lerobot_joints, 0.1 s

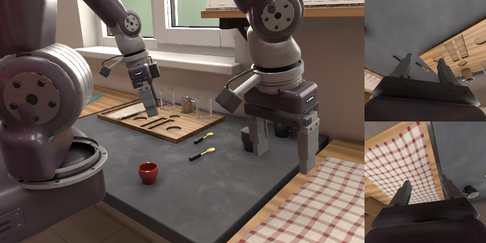R joints 39 -1 31 114 14 27 -46, 337 -379 933, 21 -2 -98, 9 100 0, 75. L joints -17 -2 52 89 12 28 -35, 428 51 905, 18 -16 -97, 68 74 1, 65. Torso joints 647. Base. Camera -95 -594 1161, 66 67 -34, 70 -71 -4
{"right_j1.pos": 38.8, "right_j2.pos": -1.0, "right_j3.pos": 30.9, "right_j4.pos": 113.8, "right_j5.pos": 14.3, "right_j6.pos": 26.8, "right_j7.pos": -45.6, "right_grip.pos": 79, "left_j1.pos": -17.4, "left_j2.pos": -1.7, "left_j3.pos": 51.6, "left_j4.pos": 89.4, "left_j5.pos": 11.6, "left_j6.pos": 28.3, "left_j7.pos": -34.8, "left_grip.pos": 70, "t1.pos": 647.3, "forward.pos": 0.0, "left.pos": 0.0, "turn_left.pos": 0.0}

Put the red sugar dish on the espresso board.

{"right_j1.pos": 38.8, "right_j2.pos": -1.0, "right_j3.pos": 30.9, "right_j4.pos": 113.8, "right_j5.pos": 14.5, "right_j6.pos": 26.8, "right_j7.pos": -45.8, "right_grip.pos": 79, "left_j1.pos": -25.4, "left_j2.pos": -2.0, "left_j3.pos": 51.0, "left_j4.pos": 92.0, "left_j5.pos": 6.7, "left_j6.pos": 28.2, "left_j7.pos": -22.2, "left_grip.pos": 69, "t1.pos": 647.4, "forward.pos": -0.1, "left.pos": -0.2, "turn_left.pos": 0.0}
